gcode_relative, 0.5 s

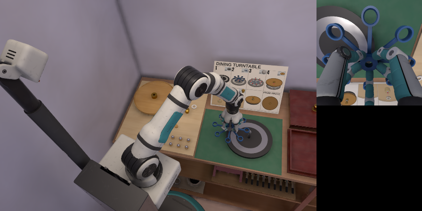R 579 -177 132, 0 1 -100, 63 78 0, 32, tips 0 -24 146, 22 -7 145, 14 19 145, -14 21 145, -24 -8 145. Base. Camera -185 -410 1352, 45 44 -78, 52 -84 -17

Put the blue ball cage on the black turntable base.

G91 G1 X34.8 Y-87.6 Z-4.9 A0.0 B0.0 C0.0 S17.2
M100 (middle) 0.5 1.2 -0.1
M100 (ring) -1.1 0.0 0.1
